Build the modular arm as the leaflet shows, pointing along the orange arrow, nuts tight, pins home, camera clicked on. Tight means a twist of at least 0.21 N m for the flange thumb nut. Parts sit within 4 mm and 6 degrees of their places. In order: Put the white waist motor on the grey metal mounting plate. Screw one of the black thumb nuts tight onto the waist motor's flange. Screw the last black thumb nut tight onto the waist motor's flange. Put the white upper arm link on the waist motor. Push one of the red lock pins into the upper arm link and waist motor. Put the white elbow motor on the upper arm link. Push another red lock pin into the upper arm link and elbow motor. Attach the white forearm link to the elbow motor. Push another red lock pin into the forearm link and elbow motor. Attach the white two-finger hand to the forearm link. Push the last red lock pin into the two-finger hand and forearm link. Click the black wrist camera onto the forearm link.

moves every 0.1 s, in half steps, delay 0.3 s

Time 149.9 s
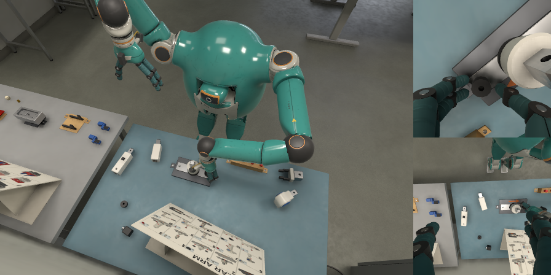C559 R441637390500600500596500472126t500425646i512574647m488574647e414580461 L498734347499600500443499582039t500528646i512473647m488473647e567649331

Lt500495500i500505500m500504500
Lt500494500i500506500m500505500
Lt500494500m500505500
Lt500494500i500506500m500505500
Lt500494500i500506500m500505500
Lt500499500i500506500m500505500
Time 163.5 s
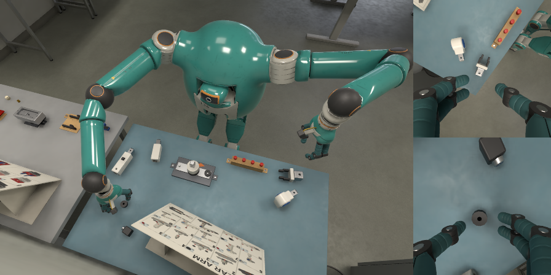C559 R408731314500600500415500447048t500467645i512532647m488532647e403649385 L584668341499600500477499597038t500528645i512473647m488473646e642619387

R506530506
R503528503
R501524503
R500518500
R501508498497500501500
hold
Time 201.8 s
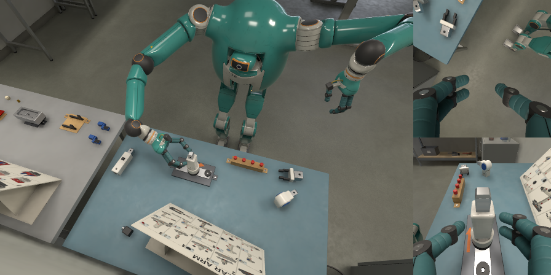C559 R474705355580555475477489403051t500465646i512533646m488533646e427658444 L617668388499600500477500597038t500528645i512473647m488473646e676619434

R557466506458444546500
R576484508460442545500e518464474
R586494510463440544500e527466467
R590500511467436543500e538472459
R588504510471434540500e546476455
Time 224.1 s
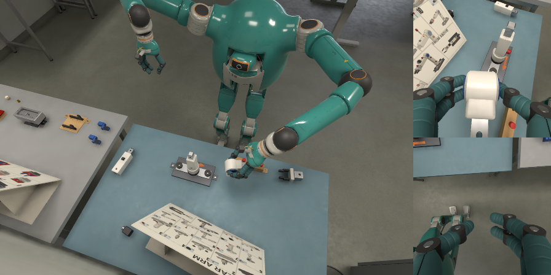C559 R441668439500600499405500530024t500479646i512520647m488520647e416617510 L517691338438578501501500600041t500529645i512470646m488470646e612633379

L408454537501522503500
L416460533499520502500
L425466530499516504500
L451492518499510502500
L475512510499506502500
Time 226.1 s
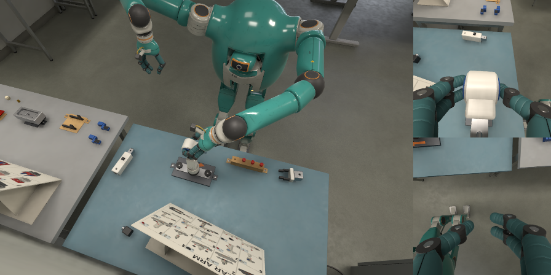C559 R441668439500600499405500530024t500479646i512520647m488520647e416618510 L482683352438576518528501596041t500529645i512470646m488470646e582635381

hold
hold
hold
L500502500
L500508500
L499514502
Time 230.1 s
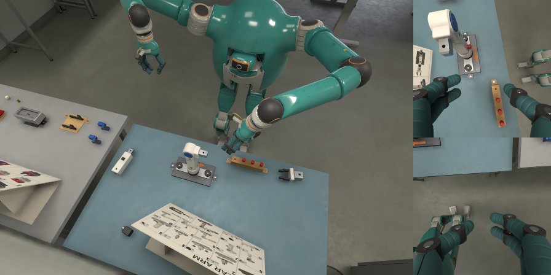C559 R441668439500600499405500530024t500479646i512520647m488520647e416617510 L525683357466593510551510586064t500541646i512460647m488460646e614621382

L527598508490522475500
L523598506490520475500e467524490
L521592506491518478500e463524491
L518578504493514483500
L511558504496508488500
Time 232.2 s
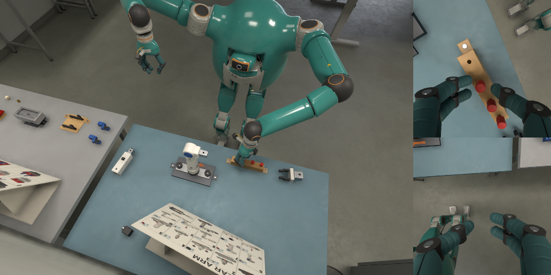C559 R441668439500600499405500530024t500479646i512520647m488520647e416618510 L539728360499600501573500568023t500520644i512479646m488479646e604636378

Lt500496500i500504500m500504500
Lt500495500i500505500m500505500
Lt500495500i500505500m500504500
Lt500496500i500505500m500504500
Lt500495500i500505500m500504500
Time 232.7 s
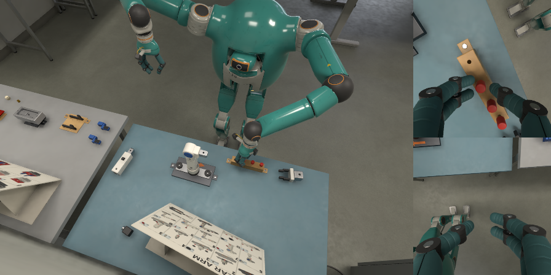C559 R441668439500600499405500530024t500479646i512520647m488520647e416618510 L539728360499600501573500568018t500517645i512483647m488482646e604636378

Lt500495500i500505500m500504500
Lt500495500i500505500m500504500
Lt500501500i500500499m500502500
Lt500496498i500504498m500503499
L501498498t500492496i500507497m500505498
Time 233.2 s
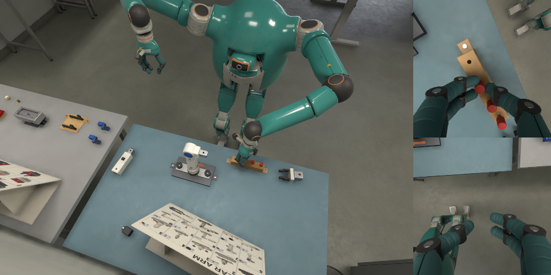C559 R441668439500600499405500530024t500479646i512520647m488520647e416618510 L539728360499600501573500568007t500512646i512488647m488487647e604636378

L500486500t500488495i500509497m500507497
L500472500
L500466500m500507497
L500464500
L499462502e502470505
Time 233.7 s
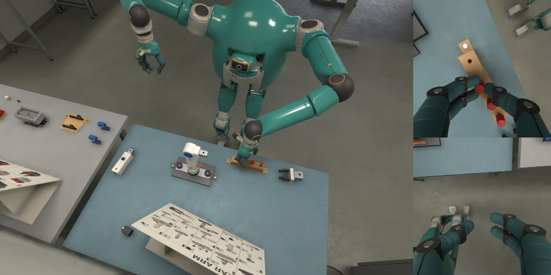C559 R441668439500600499405500530024t500479646i512520647m488520647e416618510 L540725360499600501573500568004t500510645i512489647m488488646e605634378

L499462502e502472505
L500474500
hold
hold
Lt500492496i500507497m500506497
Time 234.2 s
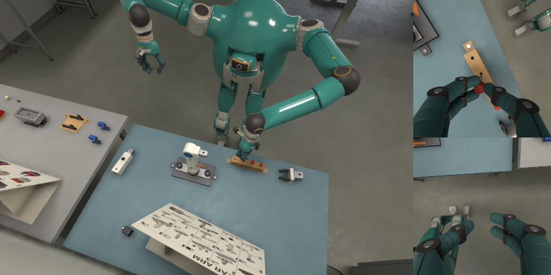C559 R441668439500600499405500530024t500479646i512520647m488520647e416617510 L540716360499600500573500568004t500510645i512490647m488489646e606628379

L498500499498502499500t500494497i500506498m500505498
L490498503491506501500
L483494507484510503500
L473492511475516506500
L465490515468522507500
L458488517459528507500
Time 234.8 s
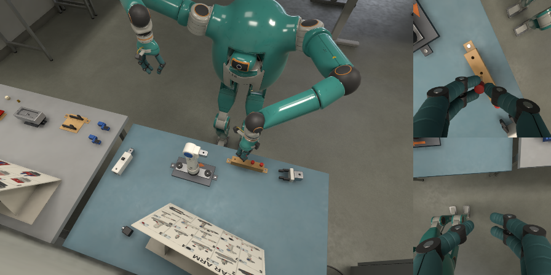C559 R441668439500600499405500530024t500479646i512520647m488520647e416617510 L538716360499600496575503566005t500511645i512490647m488489646e606627379

L453486519453530506500
L450486520451530506500
L450486520450530503500
L450488520449528499500
L448486520448528498500
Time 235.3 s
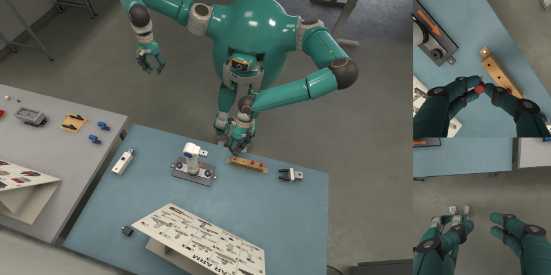C559 R441668439500600499405500530024t500479646i512520647m488520647e416617510 L527713364488592464587527541004t500511645i512490647m488489646e598621381

L446486521446526496500
L448486520445522493500
L448486520446520491500t500492497i500507497
L448488520444518490500t500491496m500506498
L448488520445514489500t500493498i500506498m500504499
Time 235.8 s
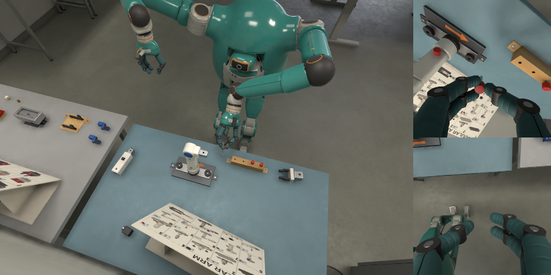C559 R441668439500600499405500530024t500479646i512520647m488520647e416617509 L513709369476567430594535501004t500511645i512490647m488489646e577622385

L448488520445512487500t500493497m500505498
L451488518445508487500t500492497m500506498e402528571
L453490517447506487500i500507497e400522589
L457490512453506487500e416522587
L464492506463504491500i500508497e446526561
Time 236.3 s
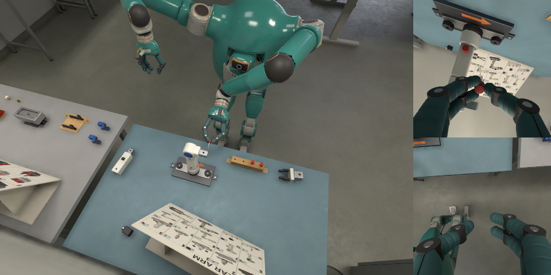C559 R441668439500600499405500530024t500479646i512520647m488520647e416617509 L499705374469528409595518473004t500510645i512490647m488488646e550630399

L476496491479502494500t500491496m500507497
L486498480491500497500
L493500483
hold
hold
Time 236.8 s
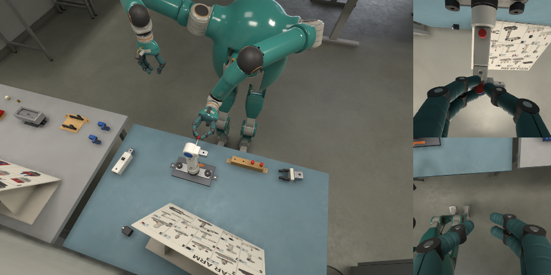C559 R441668439500600499405500530024t500479646i512520647m488520647e416618510 L489702374466499406594500466004t500510645i512490647m488489646e537635412

hold
L496500492503502499500t500494498i500506498m500504499
L493500485504502499500
L495498485t500493497
L496500492m500505498
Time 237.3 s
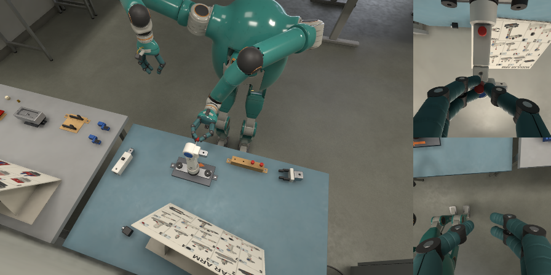C559 R441668439500600499405500530024t500479646i512520647m488520647e416618510 L489702372466500406594500466004t500510645i512490647m488489646e537634412

L498500493
L496500492
L496500488
L495500483
L494500481
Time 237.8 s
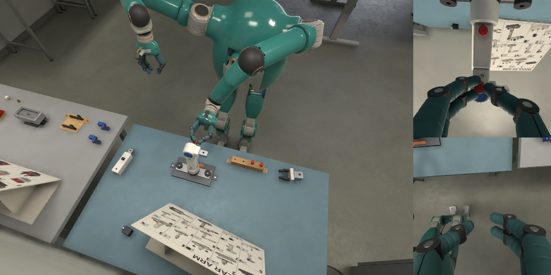C559 R441668439500600499405500530024t500479646i512520647m488520647e416618510 L487702369466500406594500466004t500510645i512490647m488488646e538634411

L493500478
L493500478
L494500481
L494500481
L494500481
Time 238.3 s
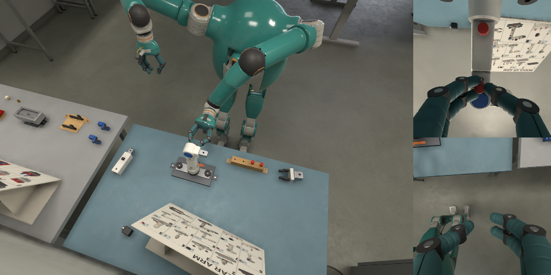C559 R441668439500600499405500530024t500479646i512520647m488520647e416618510 L486702364466500406594500466004t500510645i512490647m488488646e539635410

L497498486
L497500490
hold
hold
Li500507497m500506498
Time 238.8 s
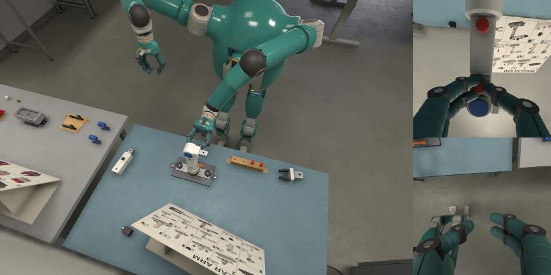C559 R441668439500600499405500530024t500479646i512520647m488520647e416618510 L485702360466501406594500466004t500510645i512490647m488488646e539635409

Lt500494497i500506497m500505498
Lt500495498i500505498m500504499
Lt500498500i500501500m500501500
Lt500501500i500499500m500499500
Lt500502500i500498500m500498500
Lt500503500i500497500m500497500
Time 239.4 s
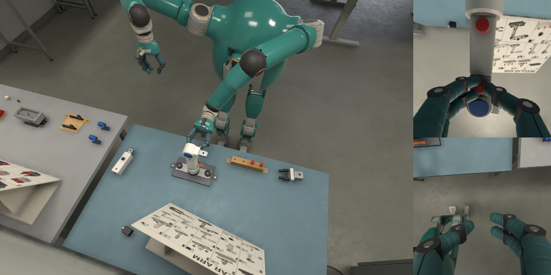C559 R441668439500600499405500530024t500479646i512520647m488520647e416618510 L484702360466501406594500466004t500511645i512490646m488488646e539635409

Lt500505500i500495500m500495500
Lt500510500i500491500m500491500
Lt500511500i500491500
Lt500506500i500492500m500497500
hold
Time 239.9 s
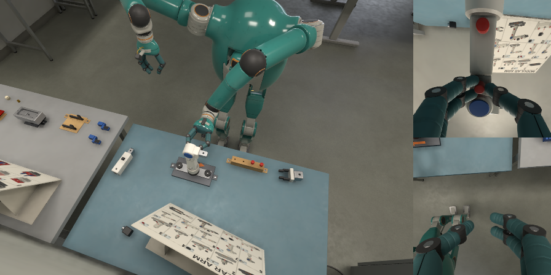C559 R441668439500600499405500530024t500479646i512520647m488520647e416618510 L484702360466501406594500466012t500514645i512486647m488484646e539635409

Lt500499500i500496500
hold
L501500503
L503500510i500501500
L507500517i500503500
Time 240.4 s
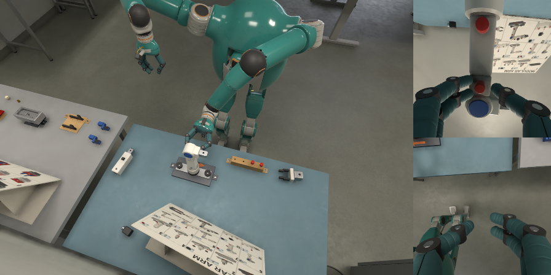C559 R441668439500600499405500530024t500479646i512520647m488520647e416618510 L484702360466501406594500466026t500522645i512477646m488480646e540635409

L516500521504498506500
L527496518506492513500
L542492500512484526500e519496477
L555492484517478536500e533496461
L562490469520472544500e545494452
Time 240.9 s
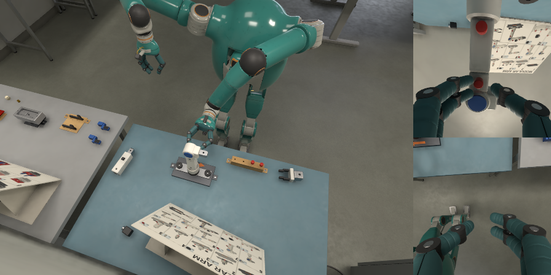C559 R441668439500600499405500530024t500479646i512520647m488520647e416618510 L488701364468501405595505468025t500521645i512479646m488480646e540634409

L565488466521470548500
L565486466518470549500
L567490469517468548500
L566490471516468550500e542482471
L567488473513468552500e541480474
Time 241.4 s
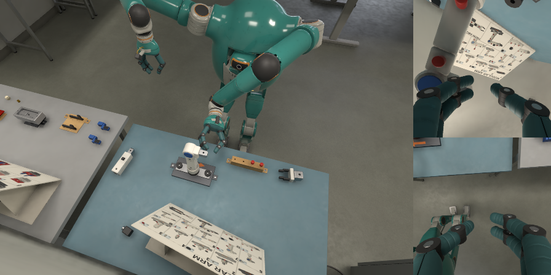C559 R441668439500600499405500530024t500479646i512520647m488520647e416617510 L505699357490511401589546496024t500521645i512480646m488480646e551632397

L566488477511466551500e549484471
L567492479510466548500e545480476
L564490481508464550500e544480480
L563490484506464549500
L564490487503462550500e552482480
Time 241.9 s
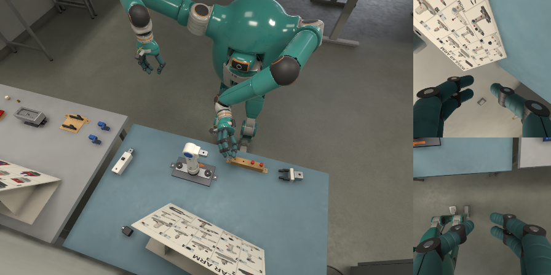C559 R441668439500600499405500530024t500479646i512520647m488520647e416617510 L524696350513524404554579527024t500521645i512480646m488480646e564627390

L565492490502462547500e548478485
L562490493502462547500e552484485
L561492495499460549500e557492482
L558490498498460548500e550480490
L559492500498458546500e549478494
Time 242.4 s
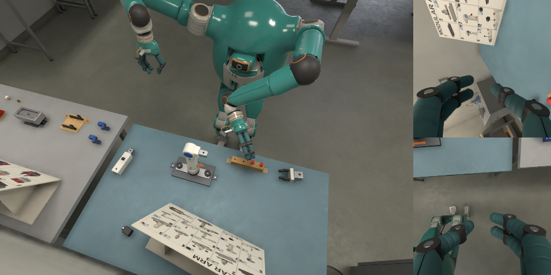C559 R441668439500600499405500530024t500479646i512520647m488520647e416617510 L541694347531538413502591541024t500521645i512480646m488480646e578622385

L557488501496458545500
L556490503494458545500
L556490505493456542500e551480499
L554490509494456540500e547474504
L552488510492454540500e554484503
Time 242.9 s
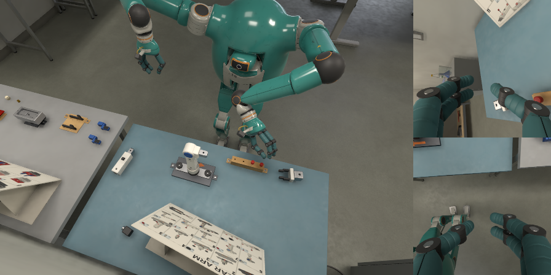C559 R441668439500600499405500530024t500479646i512520647m488520647e416617510 L557691347543552426449581528024t500521645i512480646m488480646e594618382

L549490511492454540500e561494501
L551490512492452540500e563496503
L550490514490452539500
L546486514489452536500
L545488516492452535500
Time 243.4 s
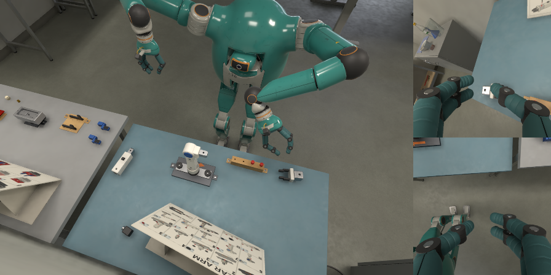C559 R441668439500600499405500530024t500479646i512520647m488520647e416618510 L572689351549566442417556493024t500521645i512480646m488480646e609614383

L544488518492450535500
L544488518490448535500
L542488519490448533500
L541486521489448530500
L539486522490448528500e553490523
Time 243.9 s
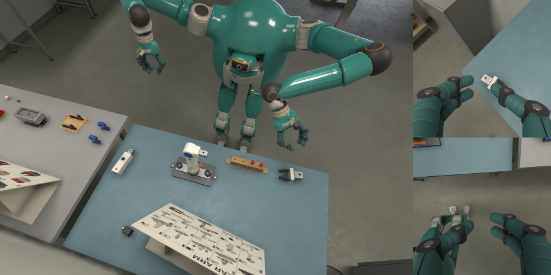C559 R441668439500600499405500530024t500479646i512520647m488520647e416618510 L584686355547578458417524450024t500521645i512480646m488480646e626614387

L539486522490446528500
L538484524492446529500
L538484524492446529500
L535484526491446526500
L533484527492446523500
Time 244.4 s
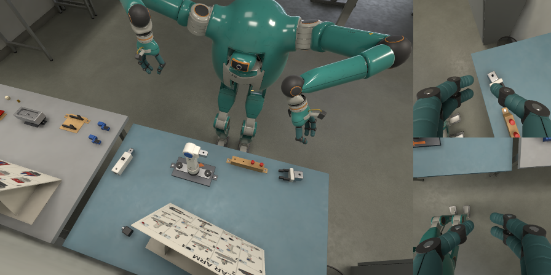C559 R441668439500600499405500530024t500479646i512520647m488520647e416618510 L595682362541587473449497414024t500521645i512480646m488480646e641613394

L533484527494444523500
L533484527494442523500
L532484529494442523500
L530482528494444521500
L528482529497444520500
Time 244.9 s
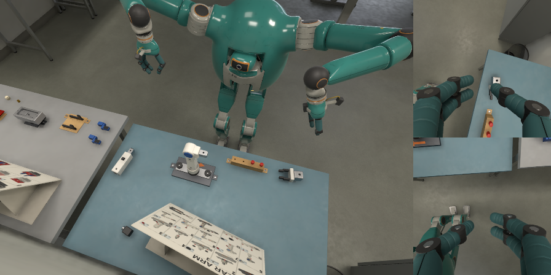C559 R441668439500600499405500530024t500479646i512520647m488520647e416618510 L604678369531594485501484401024t500521645i512480646m488480646e655613404

L528484529497442520500
L528484529497442520500
L528484529498442518500
L524482528500442517500
L523482525500442517500
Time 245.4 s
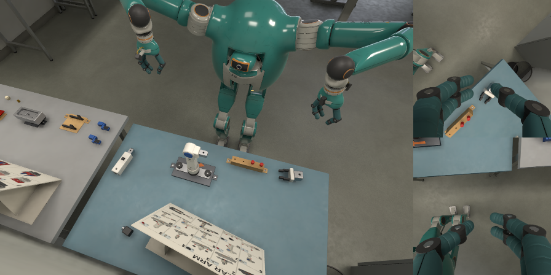C559 R441668439500600499405500530024t500479646i512520647m488520647e416618510 L611673377517598494555485417024t500521645i512480646m488480646e667616417

L522484523501448515500
L519488519502456513500
L514490516501464509500
L509494510500474506500
L505496504
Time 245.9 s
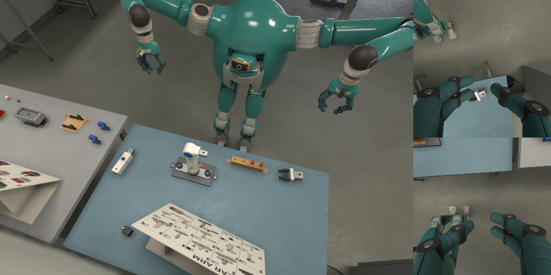C559 R441668439500600499405500530024t500479646i512520647m488520647e416618510 L617669384503600499589496454024t500521645i512480646m488480646e675619429

hold
L500500500500500500500
hold
B501500501
B506496507
B516490518
B529483531
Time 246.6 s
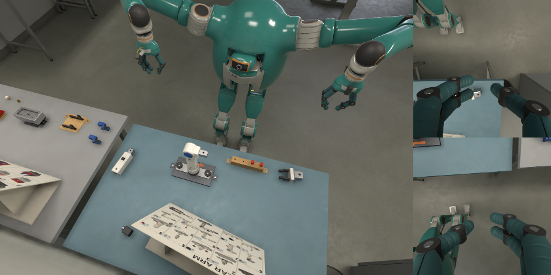C559 R441668439500600499405500530024t500479646i512520647m488520647e416618509 L618668386501600499594499465024t500521645i512480646m488480646e676620432

B540478542
B548474551
B553471557
B555470559
B554471559
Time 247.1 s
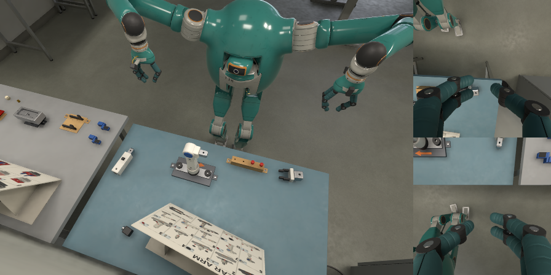C559 R436668417500600499402500520024t500479646i512520647m488520647e401618479 L617668382501600498597499475024t500521645i512480646m488480646e669620435

B550473555
B544476548
B535481538
B524487527
B512493514
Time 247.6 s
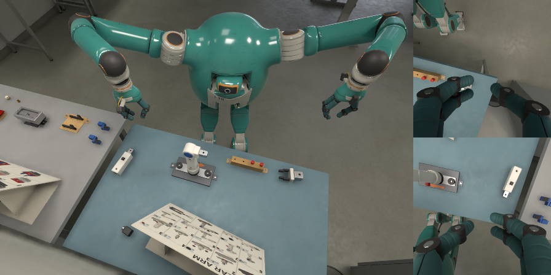C559 R432668370500600500400500498024t500479646i512520647m488520647e386618425 L617668374501600499600499496024t500521645i512480646m488480646e657620437

hold
hold
hold
hold
hold
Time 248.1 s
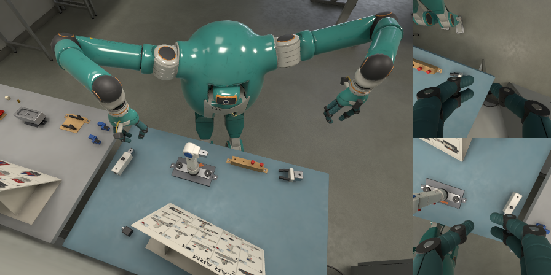C559 R434668355500600500400500492024t500479646i512520647m488520647e384618411 L617668372501600499600499503024t500521645i512480646m488480646e654620437

hold
hold
hold
hold
R489516500500504500500t500495500i500505500m500504500
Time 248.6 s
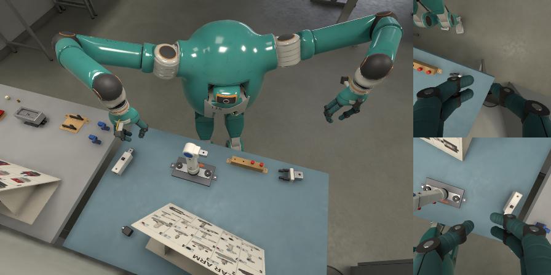C559 R434668356500600499400500492024t500479646i512520647m488520647e384618411 L617668372501600499600499503024t500521645i512480646m488480646e654620437

R476536502500510500500t500487500i500513500m500513500
R460558505500516500500t500484500i500516500m500516500
R451574506500520500500i500513500
R444584508500522500500
R440590508500524500500
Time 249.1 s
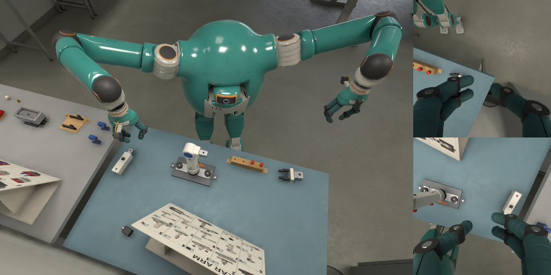C559 R430673356500600500400500497038t500472646i512527647m488527647e383617416 L617668372501600499600499503024t500521645i512480646m488480646e654620437

R437590509500526500500
R437592509499526502500
R438592507499526502500
R440590508499524502500
R444584508500522500500
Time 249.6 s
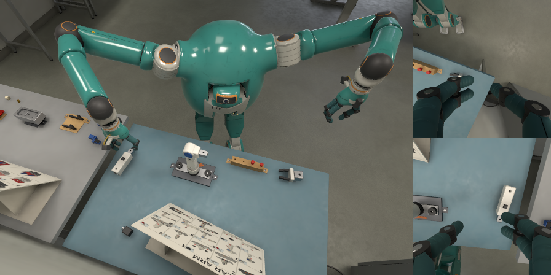C559 R415696358501600500402501519057t500463646i512537647m488536647e384615422 L617668372501600499600499503024t500521645i512480646m488480646e654620437

R449580507500520500500
R463564504497514501500
R478550501497508501500
R491526501
R498508499500502500500
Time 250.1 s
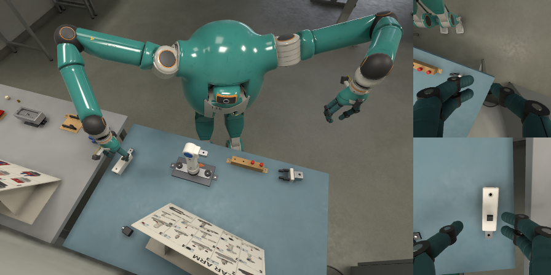C559 R400719360500600501408500539057t500463646i512537647m488536647e383618418 L617668372501600499600499503024t500521645i512480646m488480646e654620437

R500500500
hold
R502502501
R502518505
R504536508502500501500
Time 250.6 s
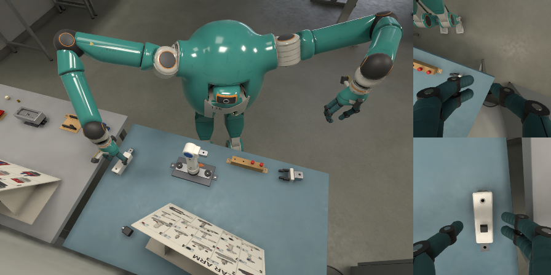C559 R398724360500600500409500541057t500463646i512537647m488536647e383619417 L617668372501600499600499503024t500521645i512480646m488480646e654620437

R504546508
R502548505
R502538501
R500524500
R500512500
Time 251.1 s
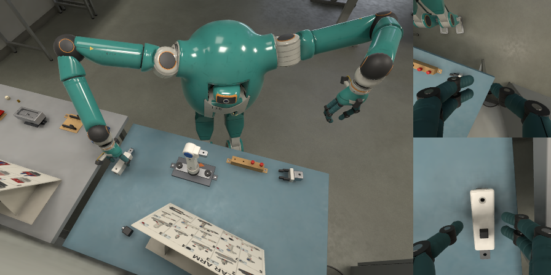C559 R399733362500600501409500541057t500463646i512537647m488536647e382622412 L617668372501600499600499503024t500521645i512480646m488480646e654620437

hold
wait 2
Rt500509500i500491500m500492500
Rt500512500i500488500m500488500
Rt500513500i500488500m500488500
Rt500512500i500488500m500488500
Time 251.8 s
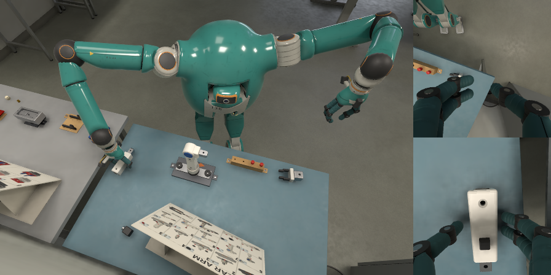C559 R399737362500600501409500541057t500463646i512537647m488536647e382624410 L617668372501600499600499503024t500521645i512480646m488480646e654620437

Rt500504498i500498499m500498499
Rt500514495i500489497m500489497
Rt500526488i500481493m500481493
Rt500531485i500475491m500476491
Rm500476491
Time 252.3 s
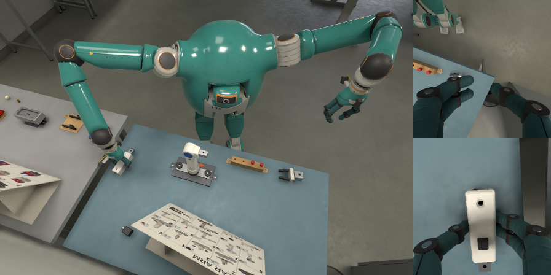C559 R399736362500600501409500541033t500475646i512525647m488525647e382624410 L617668372501600499600499503024t500521645i512480646m488480646e654620437

Ri500474490m500475490
R500496500
R500486500
R500474500
R500464500
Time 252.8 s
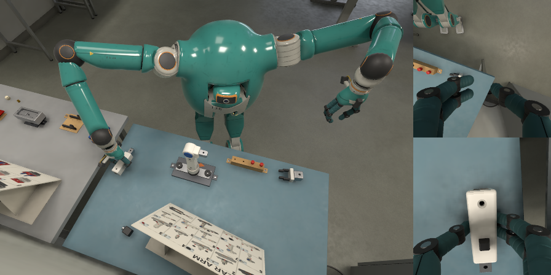C559 R399737362500600501409500541030t500478644i512524647m488524646e382624410 L617668372501600499600499503024t500521645i512480646m488480646e654620437

R500460500
R500464500
R499476502
hold
hold
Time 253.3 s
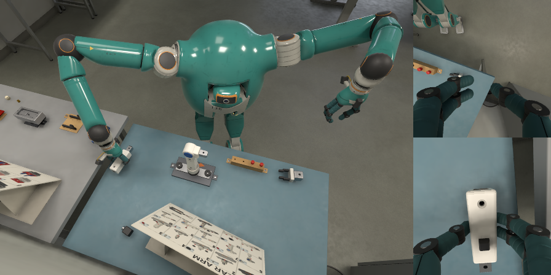C559 R399729362500600500409500541030t500478644i512524646m488524646e383620415 L617668372501600499600499503024t500521645i512480646m488480646e654620437

hold
R511490498500486500500
R523480495500472500500
R536468494500456500500e500500506
R547460494502442501500e498502506
